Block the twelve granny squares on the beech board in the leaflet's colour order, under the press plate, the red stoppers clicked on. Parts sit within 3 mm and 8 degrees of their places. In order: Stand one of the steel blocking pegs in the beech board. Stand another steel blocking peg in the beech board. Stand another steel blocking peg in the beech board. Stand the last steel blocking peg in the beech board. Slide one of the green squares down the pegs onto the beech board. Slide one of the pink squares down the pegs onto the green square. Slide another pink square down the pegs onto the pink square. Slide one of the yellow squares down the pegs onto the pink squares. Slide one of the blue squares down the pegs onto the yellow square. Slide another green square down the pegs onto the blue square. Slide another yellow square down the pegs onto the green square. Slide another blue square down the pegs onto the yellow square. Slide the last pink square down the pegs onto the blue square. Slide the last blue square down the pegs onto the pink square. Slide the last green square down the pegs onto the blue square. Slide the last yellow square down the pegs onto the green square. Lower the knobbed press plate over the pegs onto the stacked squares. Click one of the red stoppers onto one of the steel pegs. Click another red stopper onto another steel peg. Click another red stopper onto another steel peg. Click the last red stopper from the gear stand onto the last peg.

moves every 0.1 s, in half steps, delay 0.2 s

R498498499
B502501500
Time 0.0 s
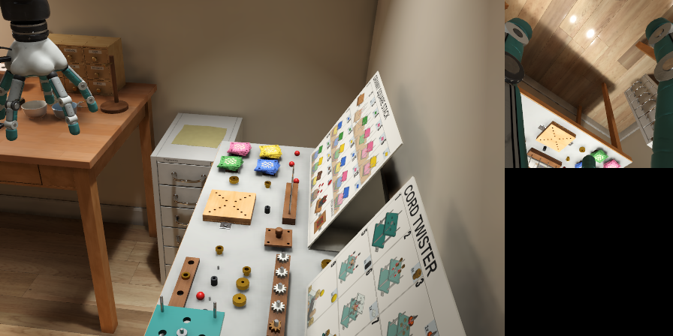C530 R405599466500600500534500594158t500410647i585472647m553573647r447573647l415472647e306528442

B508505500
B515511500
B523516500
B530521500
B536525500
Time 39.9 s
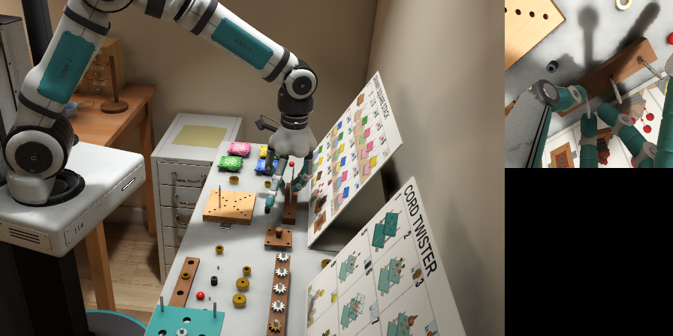C530 R527649490500600500599500487016t500484647i611464631m510513647r491513647l387463629e439537474

Rt500496503i502499498m502503502r498502502l499500499
Rt500500501m499499501r501499501
Rt500502501m498498501r502498501
Rt500504501l498499498
Rt500504500m497496500r503496500
Rt500505500i501500499m497496500r504495501
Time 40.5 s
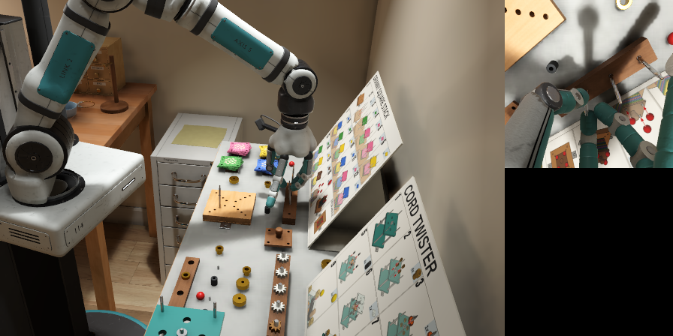C530 R527649490500600500599500487008t500488646i612463630m507510647r493510647l389464631e439537474

Rt500505500m496495501r505494502
Rm495494501r501499498
Rt500507495i500501500m494494494r508490491l501500501
R497498501t500514489i498501502m490488488r513484484l504501503
Rt500520484i495502504m489486484r515480482l507502506
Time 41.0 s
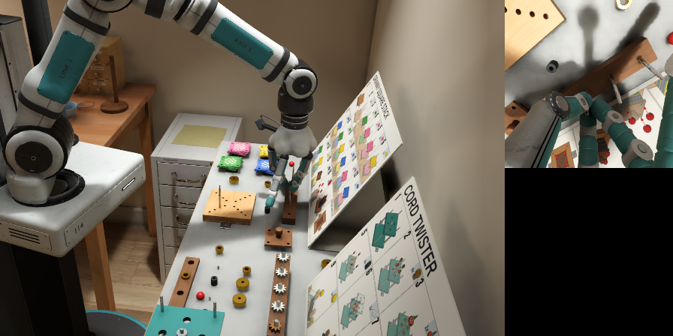C530 R527649490500600500599500487002t500492648i611464631m506506649r493508652l388464630e439537474

Rt500513491i493502505m494494493r511485488
Rt500513491i493502505m491492492l506502505
Rt500515490i494502504m490490491r511487489l506502505
Rt500517488i494502504m488489489r512485487l506502505
R498494499i493502504l506502504
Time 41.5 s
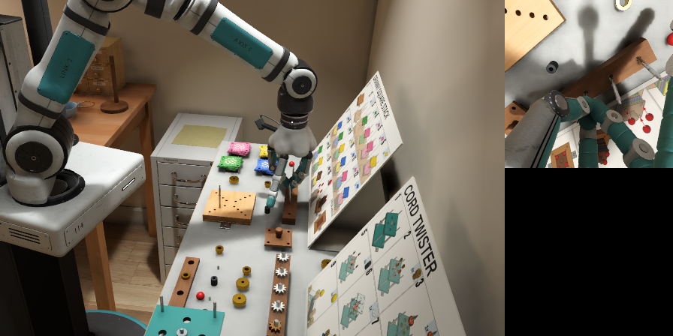C530 R527649491500600500599500487000t500496644i603467637m505502645r496504646l394465636e439537474

R499486497i493502504l502501502
R499478497t500514490i497501502m490490491r510487489l499500499
R498472499t500504496i507498496m496498496r504496495l493498495
R498468496t500492501i513496491m502508500r497506499l488496491
R497468493t500488503i515495489m505511502r494509501l488496490
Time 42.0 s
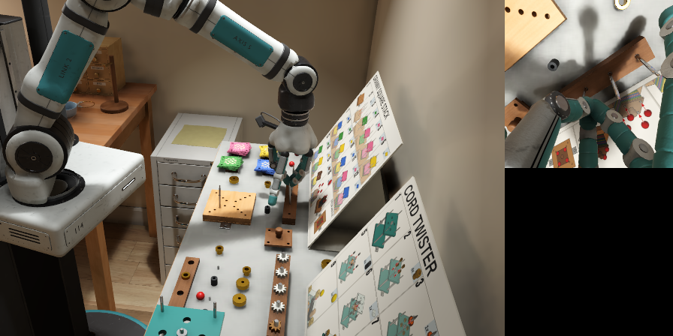C530 R528646490500600500599500487000t500496644i595469642m505502645r496504646l401468640e438536474

R497472493t500489503i511496491l494498495
R497476493i507497494l496499496
R499484494i503499497
hold
Rl496499496
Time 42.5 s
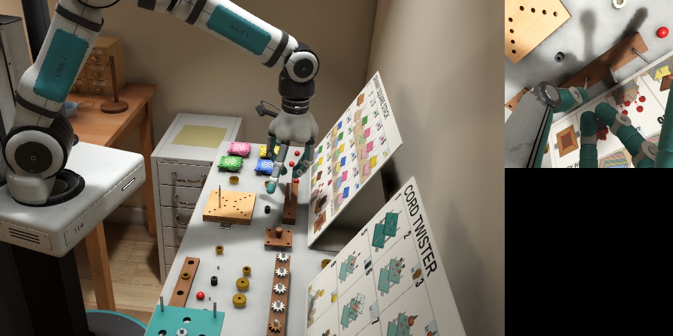C530 R528639489500600500599500487015t500484647i612463630m510512646r491512647l389464631e435535473

Rl498499498
hold
Rt500496501i499500501m502503501r498503501l499500499
Rt500479506i493502506m512517506r488518506l505502504
Rt500456506i483506512m528539506r472539506l514505510
Rt500442502i477508515m537552500r463552500l520506512
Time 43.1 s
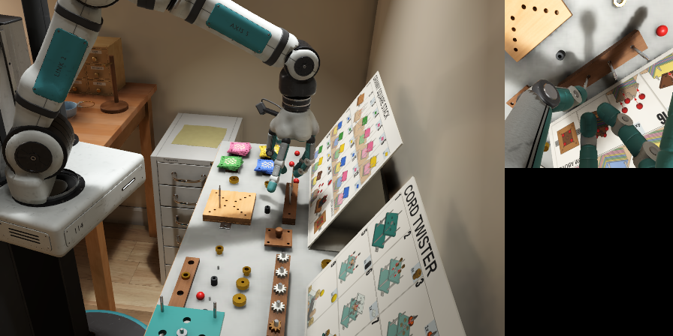C530 R528638489500600500599500487020t500482647i612463630m511514647r489514647l391465632e435535473

Rt500449496i479507512m533546495r467545494l517505509
Rt500466493l510503504
Rt500482494l502501499
Rt500492497
Rl497499497
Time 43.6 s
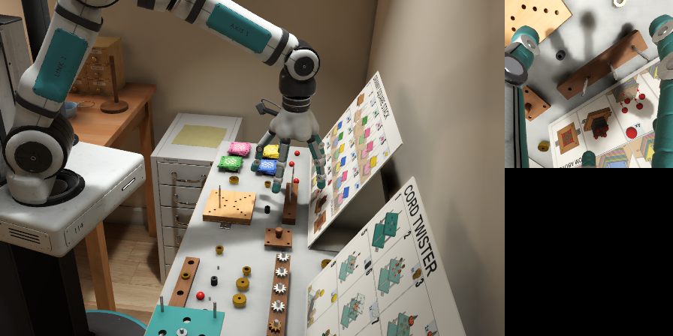C530 R528638489500600500599500487157t500414648i587472646m551571648r449570648l417473650e435535473

Rt500501500r499501500
Rt500509500i496501500m498498499r502498500l501500499
Rt500512500i493502500m496495499r504494500l506502499
Rt500512500i491503500m495493500r506492500l509503500
R497498498t500509500i490503500m494492500r506491500l510503500
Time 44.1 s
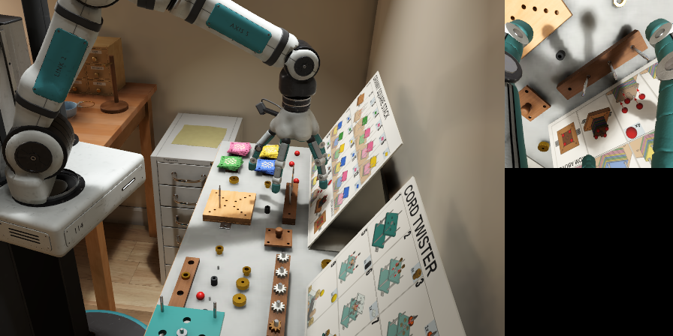C530 R528638489500600500599500487154t500417647i582473647m551570647r449570647l417473647e435535473

Rt500507500i490503500m494492500r506491500l510503500
Rt500505500i490503500m494491500r507491500l510503500
Rt500504500i489503500m494491500r507491500l511503500
Rt500504500i489504500m494491500r507491500l511504500
Rt500506500i489504500m493491500r507491500l511504500
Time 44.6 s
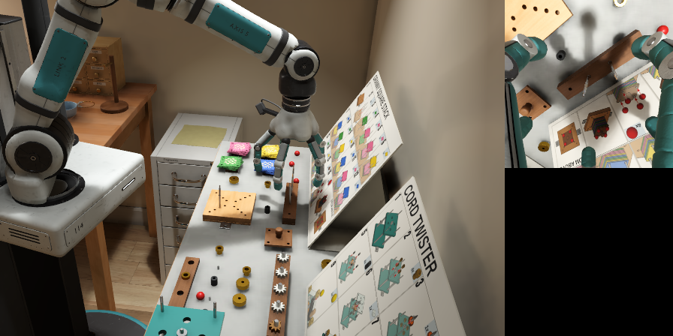C530 R527638489500600500599500487128t500428647i569478647m543559647r458558647l431478647e435535473

Rt500507500i489504500m493491500r507491500l511504500
Rt500508500i489504500m493491500r507490500l511503500
Rt500508500i489504500m493491500r507490500l511503500
Rt500508500i489504500m493490500r507490500l511504500
Rt500508500i489503500m493490500r507490500l511504500
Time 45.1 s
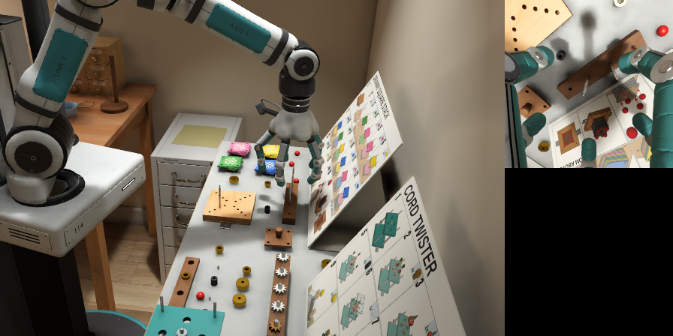C530 R527638489500600500599500487100t500437647i553483647m533546647r468544647l447483647e435535473

Rt500509500i488503500m493490500r507490500l512504500
Rt500510500i488503500m493490500r507490500l512504500
Rt500511500i488504500m493490500r507490500l512504500
Rt500511500i489504500m493490500r507490500l512504500
Rt500511500i489504500m493490500r507490500l512504500
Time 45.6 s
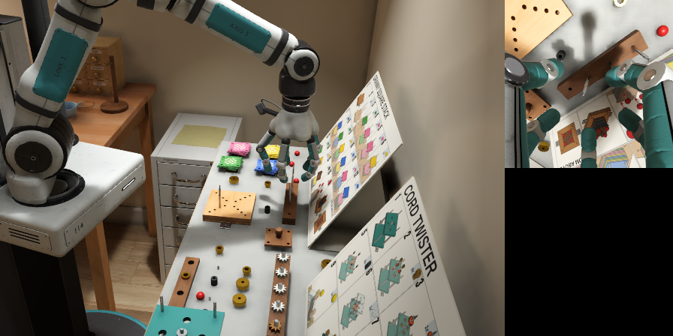C530 R527639489500600500599500487065t500452647i535488647m522531647r479529647l465489647e435535473

Rt500511500i489504500m493490500r507490500l512504500
Rt500512500i495502500m496495500r504495500l506502500
Rt500512499i494502499m496495499r503496499l506502499
Rt500512499m497496499
Rt500504500m498497499r502497499l503501499
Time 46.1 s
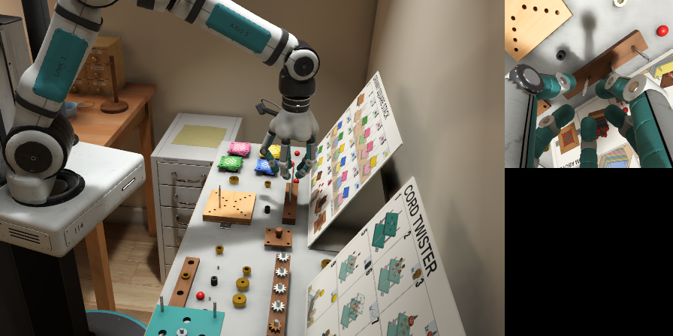C530 R527639489500600500599500487035t500470647i523493647m514520647r487518647l478493647e435535473

Rt500505498i489503495m493490495r507490495l512504495
Rt500500501i499500500m499499500r501500500l501500500
Rt500504501
hold
Rt500504498i496501498m498497498r502497498l503501498
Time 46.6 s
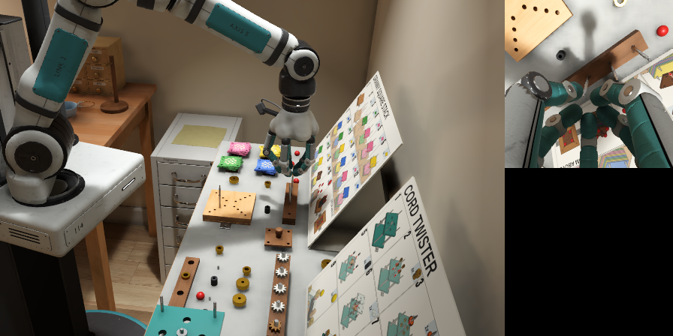C530 R527638489500600500599500487023t500477647i517494645m510514645r490514645l484495645e435535473

Rt500501500i501500501m501501501r499501501l499500501
hold
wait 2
R498500499
R498502499
R497502498
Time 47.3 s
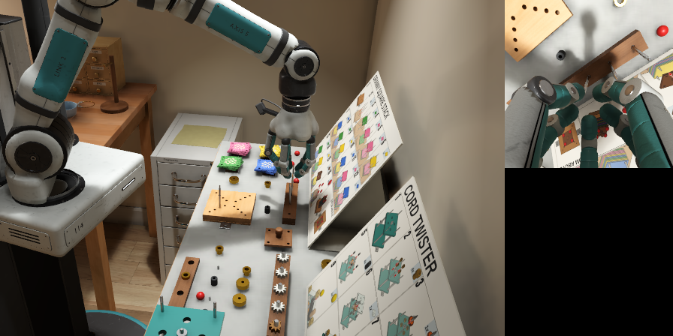C530 R527638489500600500599500487024t500479647i519494647m512516647r489516647l482494647e435535473

R497502498
R497502498
R497504498
R498504496
R498502496
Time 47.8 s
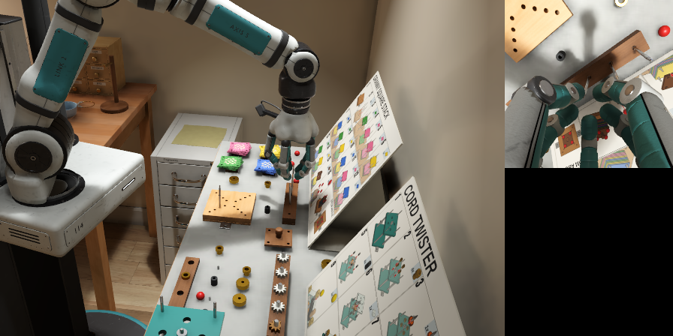C530 R527640489500600500599500487024t500479647i519494647m512516647r489516647l482494647e435535473

R497502498
R497502498
R497502498
R497502498
R497502498
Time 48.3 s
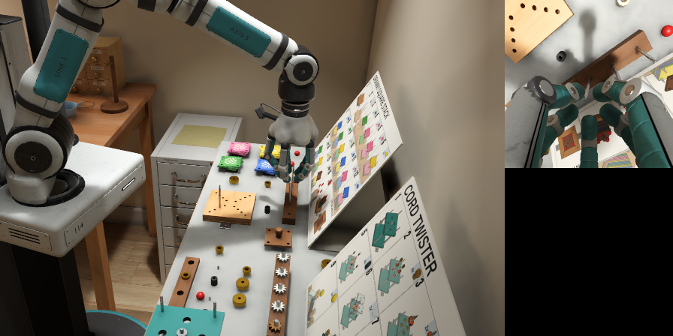C530 R527641488500600500599500487024t500479647i519494647m512516647r489516647l482494647e436535473

R497502498
R497500498
R497500498
R497500498
R497502498
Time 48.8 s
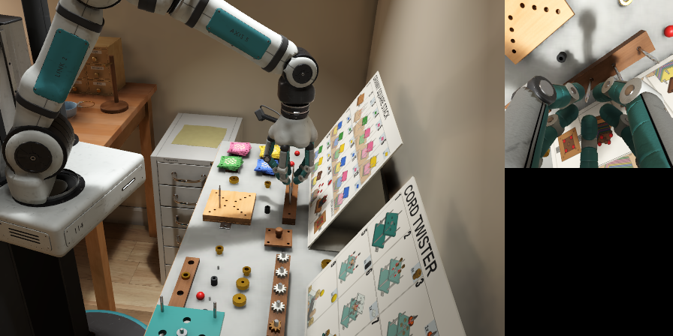C530 R527642488500600500599500487024t500479647i519494647m512516647r489516647l482494647e436535473

R498506499
R498510499
R497514501
R497514501
R497514498
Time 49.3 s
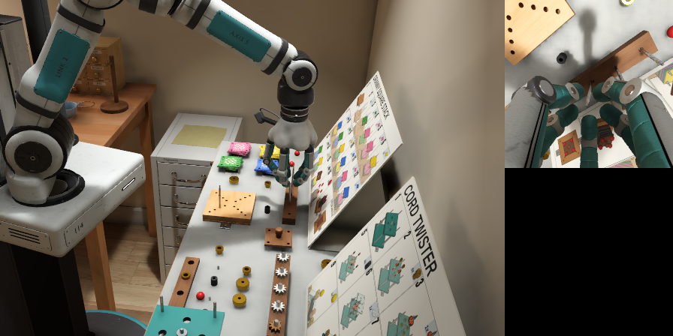C530 R527644488500600500599500487024t500479647i519494647m512516647r489516647l482494647e437536473

R497514498
R497512498
R498508499
hold
R498500499
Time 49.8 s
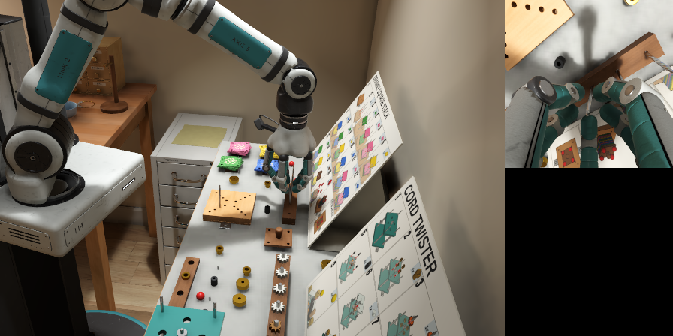C530 R527648488500600500599500487024t500479647i519494647m512516647r489516647l482494647e438536473

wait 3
Rt500504500i497501500m498497500r502497500l503501500
Rt500506500i495502500m497495500r503495500l505502500
Rl506502500
Rt500506500i495502500m496495500r503495500l506502500
Rt500506500i494502500m496495500r503495500l506502500
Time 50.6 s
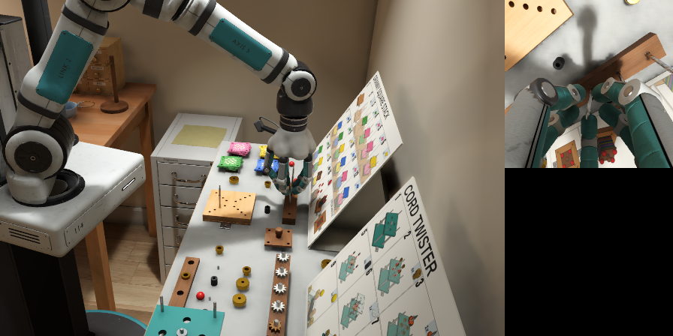C530 R527649488500600500599500487017t500483647i517495647m510514647r490514647l484495647e439537473

Rt500506500m496495500r504495500l506502500
Rt500506499i494502499m496495499r504495499l507502500
Rt500507499i493502500m495493501r505493501l508502501
R497498501t500507499i492502501r505493501l508502500
R499498502t500504498i491503500m496493499r505492499l509502498
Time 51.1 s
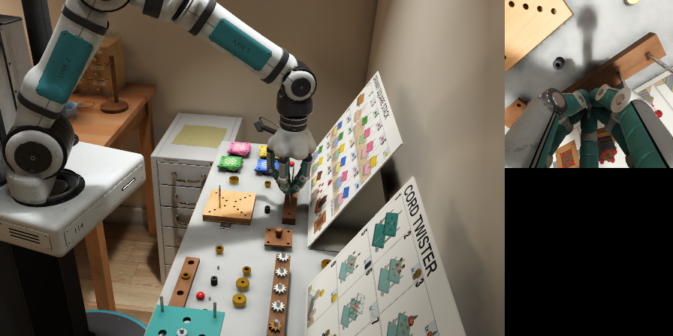C530 R527649488500600500599500487007t500489648i512496648m507509648r493510648l489497649e439537473

R501498503t500510493i487504490m492487488r508488489l516504489
R502498501t500517488i477507480m486479479r514480479l526507480
R502498501t500522484i470509471m481473470r518474470l533510471
Ri471509475m481475474r517476475l531510474
Rm481476476r515477478l529511476
